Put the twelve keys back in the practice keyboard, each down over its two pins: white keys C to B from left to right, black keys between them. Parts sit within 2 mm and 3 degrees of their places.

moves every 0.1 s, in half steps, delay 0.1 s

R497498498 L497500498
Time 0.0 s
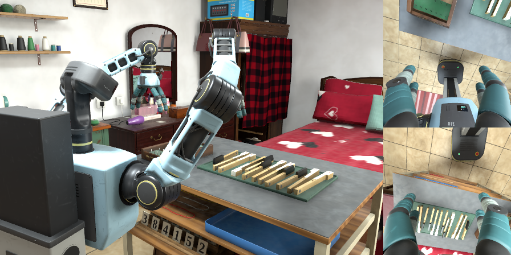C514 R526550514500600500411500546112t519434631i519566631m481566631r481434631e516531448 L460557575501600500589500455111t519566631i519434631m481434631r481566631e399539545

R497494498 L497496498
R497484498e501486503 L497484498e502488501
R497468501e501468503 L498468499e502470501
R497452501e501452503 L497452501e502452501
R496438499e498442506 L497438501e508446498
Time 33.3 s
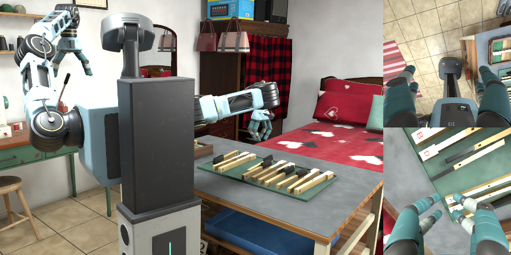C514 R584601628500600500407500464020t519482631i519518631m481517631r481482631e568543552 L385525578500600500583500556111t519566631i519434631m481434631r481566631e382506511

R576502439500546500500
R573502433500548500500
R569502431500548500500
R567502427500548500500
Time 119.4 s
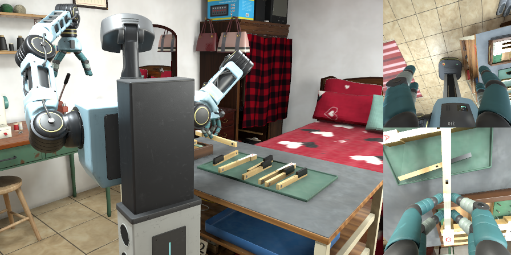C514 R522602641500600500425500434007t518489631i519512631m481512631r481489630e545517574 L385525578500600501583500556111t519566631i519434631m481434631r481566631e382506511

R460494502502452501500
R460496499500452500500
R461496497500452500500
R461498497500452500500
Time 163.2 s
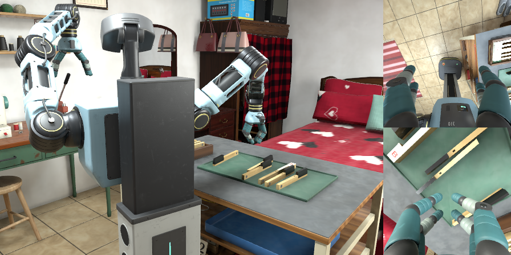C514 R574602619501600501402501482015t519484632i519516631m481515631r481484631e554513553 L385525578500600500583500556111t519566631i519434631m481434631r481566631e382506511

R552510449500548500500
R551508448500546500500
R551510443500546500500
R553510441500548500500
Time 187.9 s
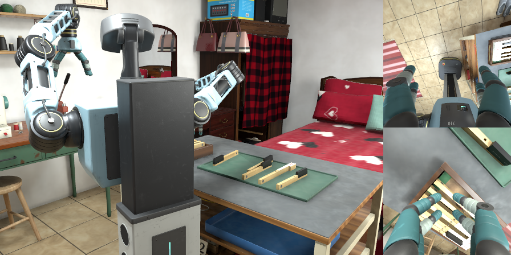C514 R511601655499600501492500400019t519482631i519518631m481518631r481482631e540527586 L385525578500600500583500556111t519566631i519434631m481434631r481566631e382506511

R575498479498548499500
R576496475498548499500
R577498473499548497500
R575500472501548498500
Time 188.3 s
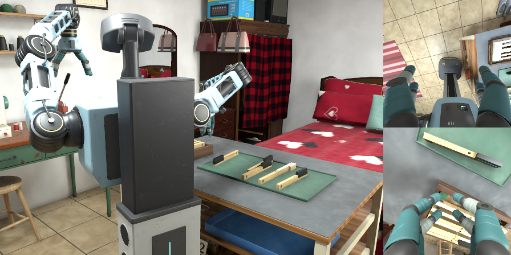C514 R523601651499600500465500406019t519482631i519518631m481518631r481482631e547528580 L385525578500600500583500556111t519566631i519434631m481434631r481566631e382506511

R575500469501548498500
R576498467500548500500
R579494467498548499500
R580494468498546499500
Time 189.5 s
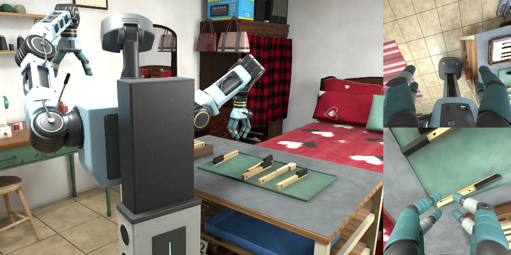C514 R559601637499600501409500459019t519482631i519518631m481518631r481482631e554521565 L385525578500600500583500556111t519566631i519434631m481434631r481566631e382506511

R562500453498548499500
R558502448499548497500
R557504442501548498500
R556504437500548500500
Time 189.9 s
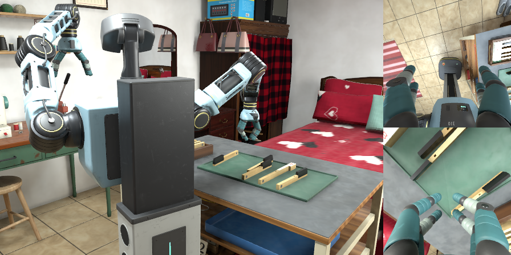C514 R570602629500600501401500489019t519482631i519518631m481518631r481482631e554517559 L385525578500600500583500556111t519566631i519434631m481434631r481566631e382507511

R557506435500548500500
R557510435500548500500
R557514432498546499500
R555516431498546499500
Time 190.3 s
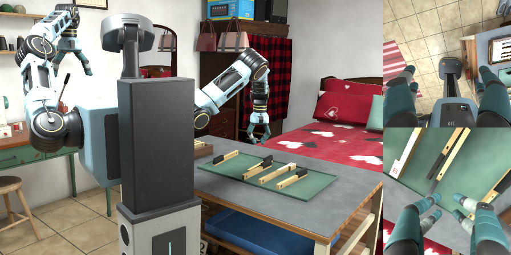C514 R579603620500600501401500513019t519482631i519518631m481518631r481482631e555515555 L385525578500600500583500556111t519566631i519434631m481434631r481566631e382507511

R553518427498548499500
R549520425500548500500
R549522425500548500500
R549522425500546500500
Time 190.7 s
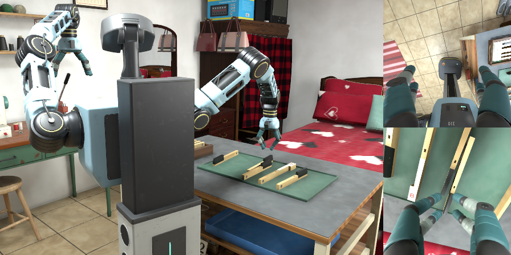C514 R588607607500600501409500542019t519482631i519518631m481518631r481482631e555513549 L385525578500600500583500556111t519566631i519434631m481434631r481566631e382507511

R547530425500544500500
R540536428500538500500
R533540435498532499500
R525540447498524499500
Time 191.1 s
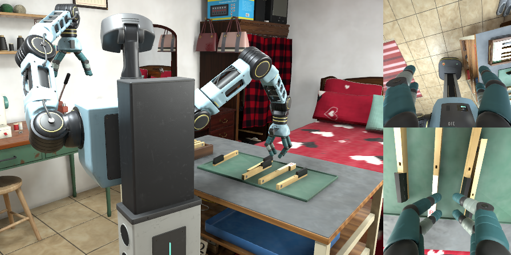C514 R595613596500600501421499562019t519482631i519518631m481518631r481482631e556514547 L385525578500600500583500556111t519566631i519434631m481434631r481566631e382507511

R517536458498518499500
R510528471500514500500
R505518482
hold
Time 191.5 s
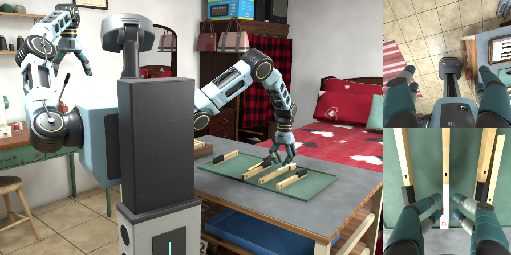C514 R598618590500600501427499568019t519482631i519518631m481518631r481482631e557515546 L385525578500600500583500556111t519566631i519434631m481434631r481566631e382507511

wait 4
R499498497
hold
hold
R498500499
R498504499e506506499
R497510498
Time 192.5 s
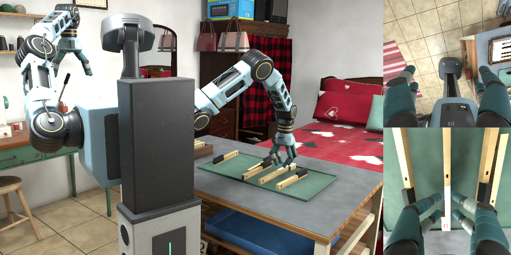C514 R598619590500600501428500569019t519482631i519518631m481518631r481482631e557515546 L385525578500600501583500556111t519566631i519434631m481434631r481566631e382507511

R497514498
R497520498
R497524498
R498524496
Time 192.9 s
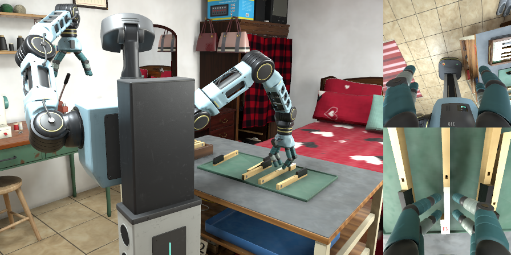C514 R598621590500600501428499569019t519482631i519518631m481518631r481482631e558516547 L385525578500600501583500556111t519566631i519434631m481434631r481566631e382506511

R499522494
R501516496
hold
R499504497
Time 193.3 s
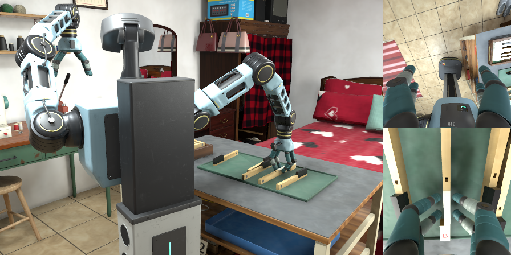C514 R598625590500600501428499569019t519482631i519518631m481518631r481482631e559518548 L385525578500600501583500556111t519566631i519434631m481434631r481566631e382506511

hold
R498500499
hold
Rt500506500i500495500m500495500r500504500
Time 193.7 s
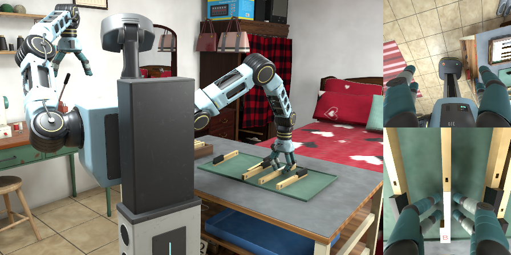C514 R597626590500600501428500569019t519482631i519518631m481518631r481482631e559519548 L385525578500600501583500556111t519566631i519434631m481434631r481566631e382506511

hold
Rt500506500m500495500r500504500
R499498497t500506500i500495500m500494500r500504500
Rt500501499i500501500m500499500r500504500
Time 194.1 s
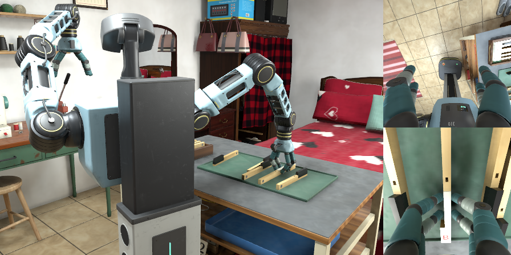C514 R597626590500600501428500569010t519488632i519514631m481514632r481486631e559519548 L385525578500600501583500556111t519566631i519434631m481434631r481566631e382506511

Ri500501500r500504500
Rt500504499i500497499m500496499r500501500
Rt500509497i500488496m500488495r500507497
Rt500513495i500481492m500481492r500514493
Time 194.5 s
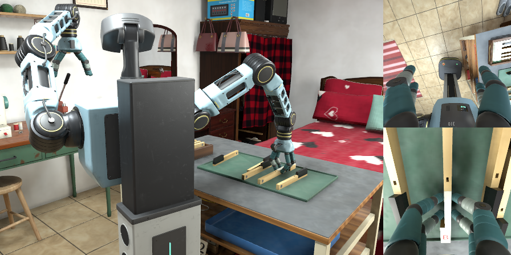C514 R597626590500600501428500569009t519489632i519514631m481514632r481488631e559519548 L385525578500600501583500556111t519566631i519434631m481434631r481566631e382506511

Rt500515493i500478490m500478489r500518491
Ri500479490m500479490r500518491
hold
hold
Rt500514494
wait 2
R499496497
R499494497
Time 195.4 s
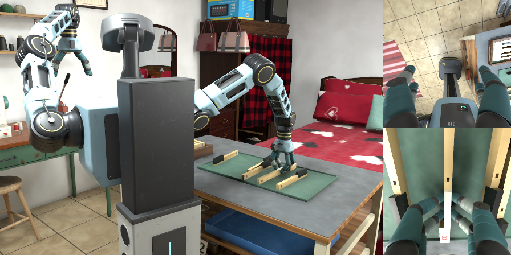C514 R597626590500600501428500569007t519490631i519513631m481512631r481489631e559519548 L385525578500600501583500556111t519566631i519434631m481434631r481566631e382506511

R499490497
R498488499
R499482497
R499478497
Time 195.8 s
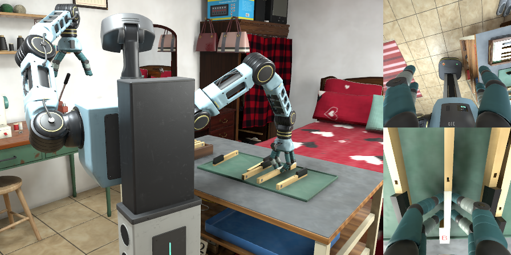C514 R597624590500600501428500569007t519490631i519513631m481512631r481489631e559518548 L385525578500600500583500556111t519566631i519434631m481434631r481566631e382506511

R499474497
R498472499
R499468497
R499466497500498500500
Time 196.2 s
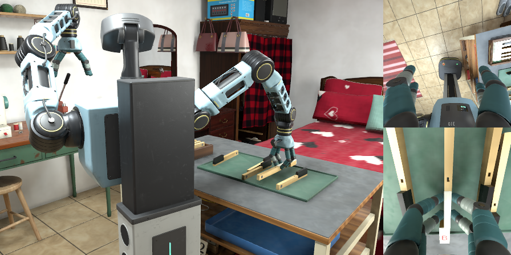C514 R597620590500600501428500569007t519490631i519513631m481512631r481489631e558516547 L385525578500600500583500556111t519566631i519434631m481434631r481566631e382506511

R496460502500494500500
R491454513500490500500
R482450526500482500500e490486493
R471454538499472502500
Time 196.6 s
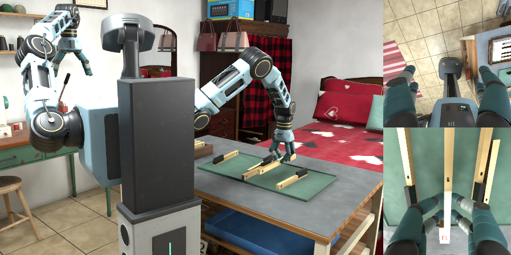C514 R596613592501600501424500565007t519490631i519513631m481512631r481489631e555512545 L385525578500600501583500556111t519566631i519434631m481434631r481566631e382506511

R464460545500464500500
R459466549500458500500
R457472548500454500500
R457474548500452500500
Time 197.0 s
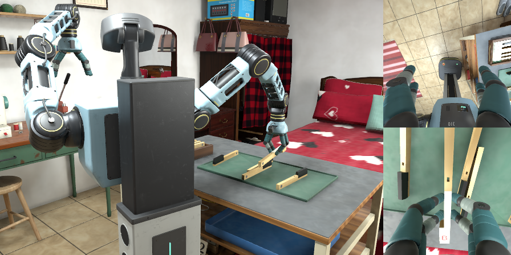C514 R591608599501600501413500550007t519490631i519513631m481512631r481489631e554511545 L385525578500600500583500556111t519566631i519434631m481434631r481566631e382506511

R458476544500452500500
R457480541502454501500
R456484540502454501500
R453486540502454501500
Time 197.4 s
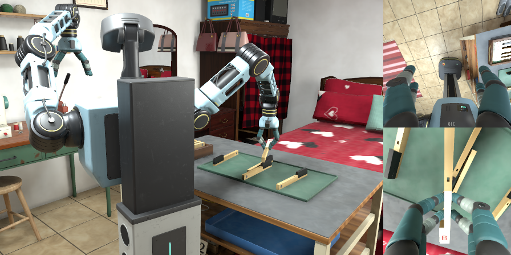C514 R584604606501600501403501525007t519490631i519513631m481512631r481489631e553511547 L385525578500600501583500556111t519566631i519434631m481434631r481566631e382506511

R452488538500454500500
R453490536500452500500
R455492534500452500500
R455492534500452500500
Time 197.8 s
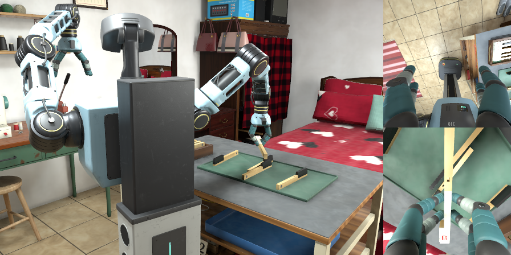C514 R575602614501600501400501495007t519490631i519513631m481512631r481489631e553511549 L385525578500600501583500556111t519566631i519434631m481434631r481566631e382506511

R453494533500454500500e508514513
R451494532500454500500
R449496528502454501500
R447496524502454501500
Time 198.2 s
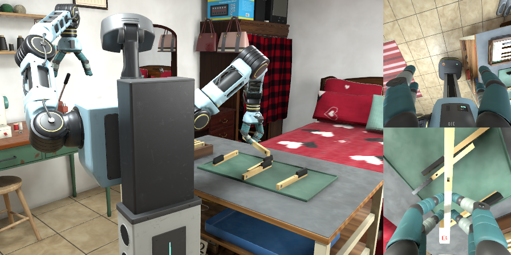C514 R568602620500600500405501468007t519490631i519513631m481512631r481489631e554513552 L385525578500600501583500556111t519566631i519434631m481434631r481566631e382506511

R445494520502454501500
R443494519500452500500
R441496518500452500500t500513495m500480491r500519491
R441498518500452500500
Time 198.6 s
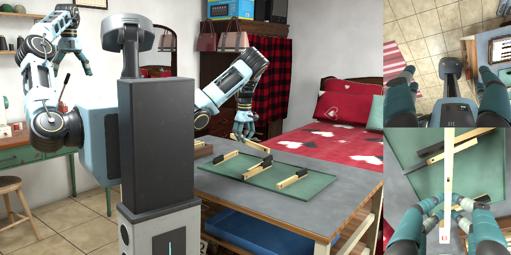C514 R560601623500600501415501447007t519490631i519513631m481512631r481489631e555514553 L385525578500600501583500556111t519566631i519434631m481434631r481566631e382506511

R438502516500454500500
R437502515500454500500
R438500516500454500500
R438498516499454502500
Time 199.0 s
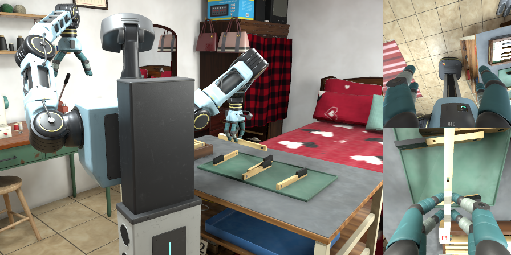C514 R548602627500600500435501424007t519490632i519513631m481512631r481489631e555516556 L385525578500600501583500556111t519566631i519434631m481434631r481566631e382506511

R439498514499454502500
R439498514502454501500
R439500514502452501500
R439498511502452501500
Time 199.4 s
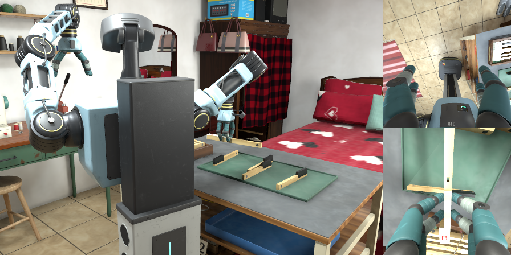C514 R540602629500600500454500411007t519490632i519513631m481512631r481489631e555517559 L385525578500600501583500556111t519566631i519434631m481434631r481566631e382506511

R438498508500452500500
R439498507500454500500
R441498508500454500500
R441496508502454501500
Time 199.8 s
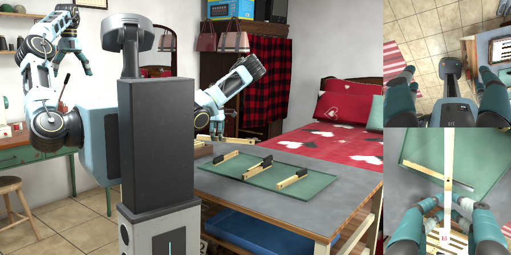C514 R528602631500600500483500401007t519490632i519513631m481512631r481489631e555521564 L385525578500600501583500556111t519566631i519434631m481434631r481566631e382506511

R444496507502454501500i500478489r500519490
R443498505502452501500
R444498503500452500500
R444498500500452500500
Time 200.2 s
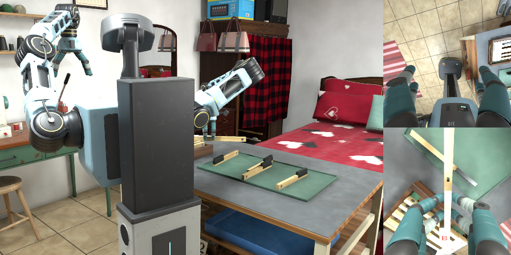C514 R520602633500600500507500400007t519490632i519513631m481512631r481489630e554523567 L385525578500600501583500556111t519566631i519434631m481434631r481566631e382506511

R447496495500454500500
R448498491501454503500
R449500486501454503500
R445502484500454500500
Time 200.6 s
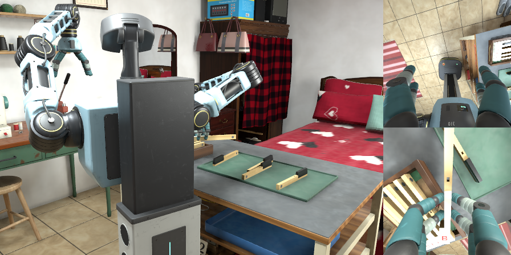C514 R510602632499600500536500407007t519490632i519513631m481512631r481489630e554527572 L385525578500600501583500556111t519566631i519434631m481434631r481566631e382506511

R440504481500454500500
R439504480500454500500
R438506481502456501500
R443508485502460501500
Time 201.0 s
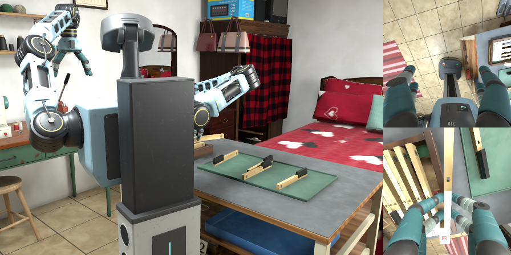C514 R501603630500600500559500419007t519490632i519513631m481512631r481489630e552530576 L385525578500600501583500556111t519566631i519434631m481434631r481566631e382506511

R448514484502468501500
R457520485499476502500
R467526487499484502500
R480526491499490502500
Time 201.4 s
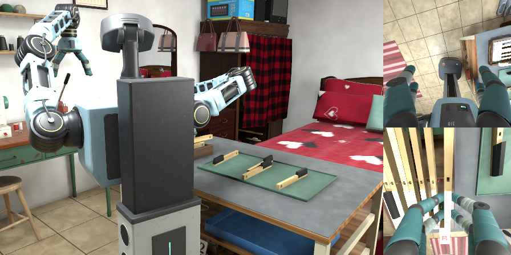C514 R493606628500600499571500430007t519490632i519513631m481512631r481489630e550532580 L385525578500600501583500556111t519566631i519434631m481434631r481566631e382506511

R490518493
hold
hold
hold
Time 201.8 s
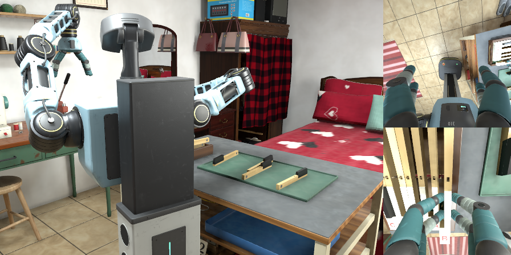C514 R492609627499600499573500432007t519490632i519513631m481512631r481489630e549532581 L385525578500600501583500556111t519566631i519434631m481434631r481566631e382506511

R499498497
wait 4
R498498496503500499500
R495500494
R493502493
R495504494501500498500
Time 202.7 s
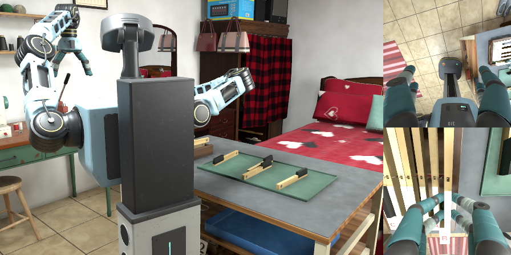C514 R491609627499600500573500432007t519490632i519513631m481512631r481489630e549532581 L385525578500600500583500556111t519566631i519434631m481434631r481566631e382506511

R498504496
R499504497501500498500
R499504497501500498500
hold
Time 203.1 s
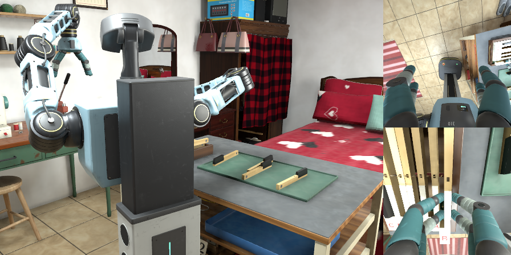C514 R491610627500600500573500432007t519490632i519513631m481512631r481489630e548532582 L385525578500600500583500556111t519566631i519434631m481434631r481566631e382506511

R501500496
hold
hold
hold
